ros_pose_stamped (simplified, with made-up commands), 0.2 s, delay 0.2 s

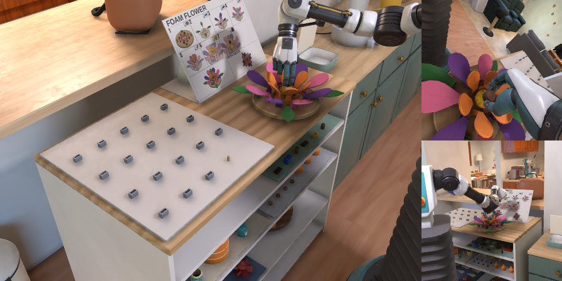R 447 -459 91, 0 0 -100, 25 97 0, 23, tips 15 26 124, 24 64 126, 7 65 125, -10 43 56, -22 41 51. Base. Camera 796 781 774, -6 -80 -59, -100 8 -2
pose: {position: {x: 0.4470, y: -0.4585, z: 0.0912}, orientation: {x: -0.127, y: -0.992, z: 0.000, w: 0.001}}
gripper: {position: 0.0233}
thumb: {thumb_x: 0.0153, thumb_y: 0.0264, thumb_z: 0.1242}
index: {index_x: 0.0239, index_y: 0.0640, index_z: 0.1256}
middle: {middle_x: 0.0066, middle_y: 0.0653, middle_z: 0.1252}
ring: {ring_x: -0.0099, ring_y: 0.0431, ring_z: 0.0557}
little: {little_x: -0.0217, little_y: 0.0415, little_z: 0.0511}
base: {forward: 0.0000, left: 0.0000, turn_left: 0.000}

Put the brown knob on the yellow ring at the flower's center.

pose: {position: {x: 0.4478, y: -0.4589, z: 0.0869}, orientation: {x: -0.128, y: -0.992, z: 0.000, w: 0.001}}
gripper: {position: 0.0082}
thumb: {thumb_x: 0.0163, thumb_y: 0.0424, thumb_z: 0.1202}
index: {index_x: 0.0223, index_y: 0.0569, index_z: 0.1236}
middle: {middle_x: 0.0063, middle_y: 0.0570, middle_z: 0.1223}
ring: {ring_x: -0.0100, ring_y: 0.0433, ring_z: 0.0553}
little: {little_x: -0.0212, little_y: 0.0411, little_z: 0.0516}
base: {forward: -0.0002, left: -0.0001, turn_left: 0.000}
